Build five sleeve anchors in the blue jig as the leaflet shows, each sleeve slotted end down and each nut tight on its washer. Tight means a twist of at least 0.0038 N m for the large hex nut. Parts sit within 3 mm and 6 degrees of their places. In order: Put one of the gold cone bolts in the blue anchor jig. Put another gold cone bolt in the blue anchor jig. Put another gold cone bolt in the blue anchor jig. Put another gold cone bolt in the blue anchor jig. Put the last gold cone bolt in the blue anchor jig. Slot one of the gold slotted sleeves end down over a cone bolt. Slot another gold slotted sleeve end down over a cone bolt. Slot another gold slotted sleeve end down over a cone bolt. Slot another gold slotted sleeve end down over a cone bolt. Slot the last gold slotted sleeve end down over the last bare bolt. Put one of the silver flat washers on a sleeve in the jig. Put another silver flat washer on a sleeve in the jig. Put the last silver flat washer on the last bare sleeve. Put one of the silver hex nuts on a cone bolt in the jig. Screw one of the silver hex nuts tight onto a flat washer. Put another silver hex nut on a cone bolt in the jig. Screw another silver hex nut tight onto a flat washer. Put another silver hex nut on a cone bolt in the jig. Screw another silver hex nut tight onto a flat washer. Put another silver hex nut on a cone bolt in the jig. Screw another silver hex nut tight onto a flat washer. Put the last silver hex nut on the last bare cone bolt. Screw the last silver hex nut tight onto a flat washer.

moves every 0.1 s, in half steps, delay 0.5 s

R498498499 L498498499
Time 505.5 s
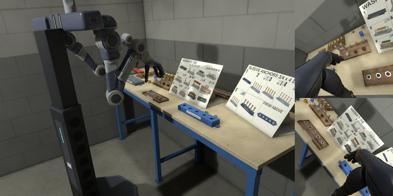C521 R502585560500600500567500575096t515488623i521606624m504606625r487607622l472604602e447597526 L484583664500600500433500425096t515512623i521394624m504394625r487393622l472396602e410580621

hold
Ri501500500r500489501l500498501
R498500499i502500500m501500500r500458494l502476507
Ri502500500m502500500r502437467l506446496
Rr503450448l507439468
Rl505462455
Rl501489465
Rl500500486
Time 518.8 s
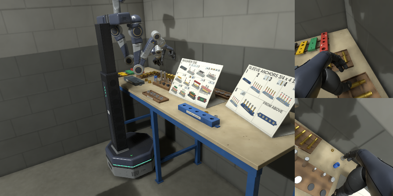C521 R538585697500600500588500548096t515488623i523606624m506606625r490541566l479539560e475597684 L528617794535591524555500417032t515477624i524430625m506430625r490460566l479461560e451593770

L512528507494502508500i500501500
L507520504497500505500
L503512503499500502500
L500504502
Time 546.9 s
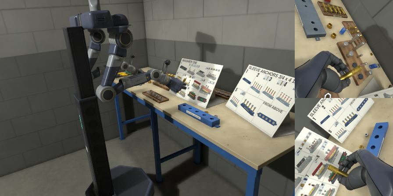C521 R552606573543538582573538444010t515533624i524559625m506559625r490543556l478542551e440590513 L497613674590542489508460408009t515469624i523445626m506445626r490457556l478458551e385590616

B492441500
B492444500
B493448500
Rt502514495i498492497m500494498 B494452500
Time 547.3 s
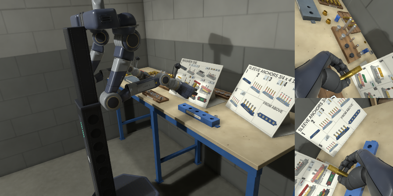C521 R561606548543538582573538444010t515533624i524559625m506559625r490543556l478542551e448590492 L506613649590542489507461408009t515469624i523445626m506445626r490457556l478458551e393590595

B494457500
B495462500
B496467500
B496472500
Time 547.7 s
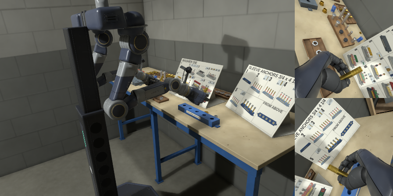C521 R570606523543538582573538444010t515533624i524559625m506559625r490543556l478542551e457590466 L516613625590542489507461408009t514470624i524446625m506445625r490457556l478458551e403590569

Lt503486496 B497478500
B498484500
B499490500
hold
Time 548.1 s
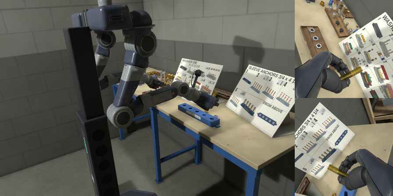C521 R577606505543538582573538444010t515534624i523559625m506559626r490543556l478542551e465590448 L522613607590542489507461408009t514470624i524446625m506445625r490457556l478458551e410590551

hold
hold
hold
Lt504485496m500506497
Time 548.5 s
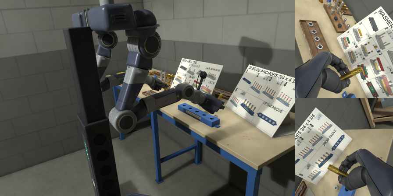C521 R581606497543538582573538444010t515534624i523559625m506559626r490543556l478542551e469590437 L526613598590542489507461408009t514470624i524446625m506445625r490457556l478458551e414590540

hold
hold
hold
hold
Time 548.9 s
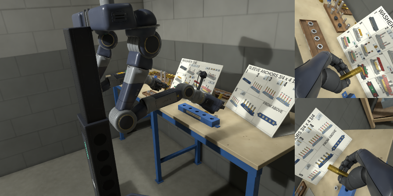C521 R580606497543538582573538444010t515534624i523559625m506559626r490543556l478542551e469590437 L525613599590542489507460408009t514470624i524446625m506445625r490457556l478458551e414590540

R496498501501500498500 L498498499499498496500
R494500499503502495500 L499500494496496493500
R489502498504504493500 L502500491495496487500
R488500501506502488500 L504500489493494481500
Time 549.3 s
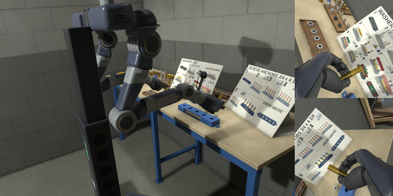C521 R580606497543538582573538444010t515534624i523559625m506559626r490543556l478542551e469590437 L526613599590542489507461408009t515470624i524446625m506445625r490457556l478458551e414590540

R486500503507500484500 L505504486495494479500
R484502504508500482500 L508504484498494476500
R484502504508496480500 L514504480504498472500
R487502505506494480500 L519504477510502473500
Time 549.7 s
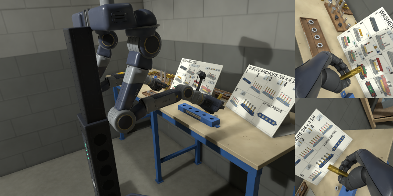C521 R580606497545536582574537443010t515534624i523559625m506559626r490543556l478542551e468590437 L526613598592539490507458409009t515470624i524446625m506445625r490457556l478458551e413590540

R486504503504492481500 L523504474514502474500
R486504503506492480500 L524504472519500475500
R488504503506492482500 L524504470521500477500
R490502502508490484500i499493498m500493497 L524504472522496480500
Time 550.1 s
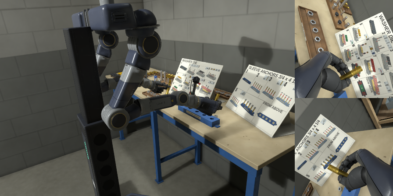C521 R577606498549526583578530445010t515534624i523559625m506559626r490543556l478542551e462587437 L528613595597522493504455411009t515470624i524446625m506445625r490457556l478458551e412589536

R488502503508488484500 L526504471523492482500
R488504503508488484500 L528502469523486484500
R489504505509488486500 L528502469522482487500
R489502505509486488500 L526502471521478491500
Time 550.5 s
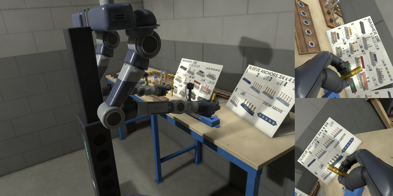C521 R574607500547515587585520451010t515534624i523559625m506559626r490543556l478542551e458585438 L534614590600503494495467406009t515470624i524446625m506445625r490457556l478458551e418589527

R491502504509484488500 L524502470518474496500
R491504504507484488500 L522500470514472499500
R491504504508482490500 L520500473511472504500t504484495
R489502505508482492500e522506491 L519502477510472506500
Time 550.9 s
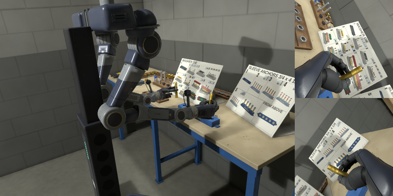C521 R572607501540504591591512459010t515534624i523559626m507559626r490543556l478542551e459585435 L540614583600491501499484401009t515470624i524446625m506445625r490457556l478458551e431589515

R489502505508482492500 L516504480507476504500
R491502504507480494500 L511508485505480505500
R491500506505482495500 L506514490503486503500
R493500504503484497500 L503520493500492502500
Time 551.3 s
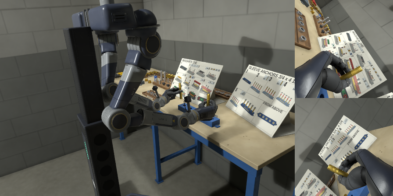C521 R570608502527494596596505473010t515534624i523559626m507559626r490543556l478542551e465586430 L546615577597488522522497402009t515470624i524446625m506445625r490457556l478458551e449584504

R492500502503488497500 L500522498
R494498501501492498500 L498522500
L498516500
L496508501
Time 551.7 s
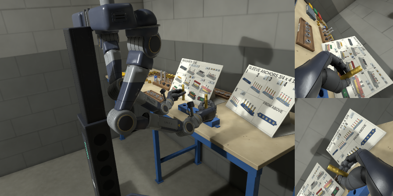C521 R568608503514489598599502486010t515534624i523559626m507559626r490543556l478542551e469587428 L549617574593490536536503407009t515470624i524445625m506445625r490457556l478458551e459580501

L496504501500500500500
hold
hold
hold
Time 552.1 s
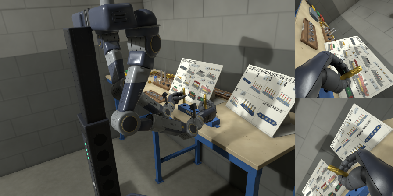C521 R567608503506487599600500494010t515534624i523559626m507559626r490543556l478542551e472588427 L550622573592491538538503408009t516470624i524445625m506445625r490457556l478458551e463581503

Rt503513496m499492496 L498498500
R497498503
R495498503 L497498503
hold
hold
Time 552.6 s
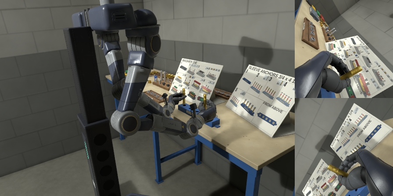C521 R567608503506487599600500494010t515534624i523559626m507559626r490543556l478542551e472588427 L549623573592491538538503408009t516470624i524445625m506445625r490457556l478458551e463581504

hold
hold
L498500500
L498502500498500499500
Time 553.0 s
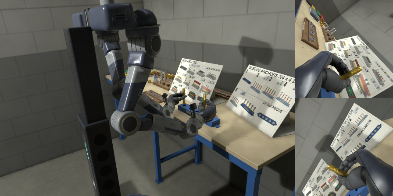C521 R567608504506487599600500494010t516534624i523559626m506559625r490543556l478542551e472588427 L549623574592491538538503408009t516470624i524445625m506445625r490457556l478458551e463581504

L498502500
L498504500496500501500
L498504500496500501500
L500504498496500499500
hold
L498500500498500500500
L499500502
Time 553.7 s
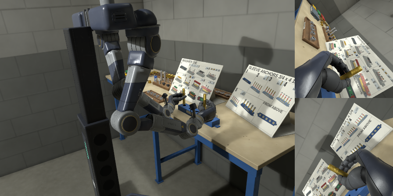C521 R567608504506487599600500494010t516534624i523559626m506559625r490543556l478542551e472588427 L550623574592491538538502408009t516470624i524445625m506445625r490457556l478458551e463581504

hold
Rt501513496m500494497
hold
hold
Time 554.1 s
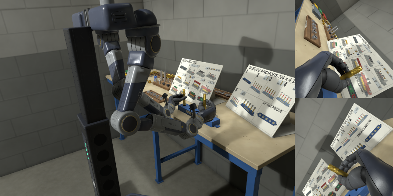C521 R567608504506487599600500494010t516534624i523559626m506559625r490543556l478542551e472588427 L550625573592492538538499408009t516470624i524445625m506445625r490457556l478458551e463581504

L496500501
hold
L496502501
L498504500
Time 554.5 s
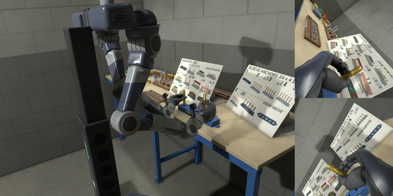C521 R567608504506487599600500494010t516534624i523559626m506559625r490543556l478542551e472588427 L550625574592492538538499408009t516470624i524445625m506445625r490457556l478458551e464581504

L498504500
L498506500
L498508500
L498508500
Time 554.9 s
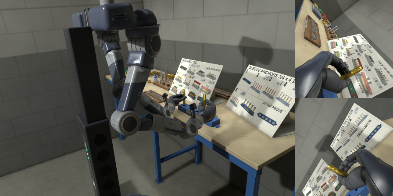C521 R567608504506487599600500494010t515534624i523559626m507559625r490543556l478542551e472588427 L550625574592492538538499408009t516470624i524445625m506445625r490457556l478458551e464581504

L496506501
L496506499
L498506499
L498504500
